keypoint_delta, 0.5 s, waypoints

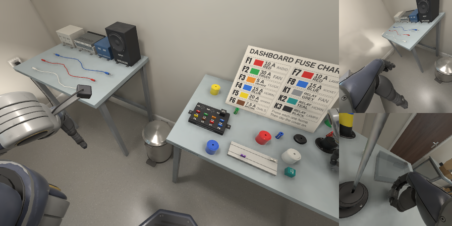R 662 591 218, 4 100 -6, 67 -7 -74, 21, tips 15 29 123, 24 64 125, 6 65 124, -10 40 63, -21 39 57. L -286 392 246, 7 100 7, 71 0 -71, 96, tips 15 12 123, 21 -106 124, 4 -106 125, -13 -107 122, -28 -104 102. Base. Camera 625, 0 77 63, 100 0 0

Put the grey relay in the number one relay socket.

R482446507510500490498502520t501516495i499491497m499491497r500500495l500501496 L500500500500500500500500500 B500501500
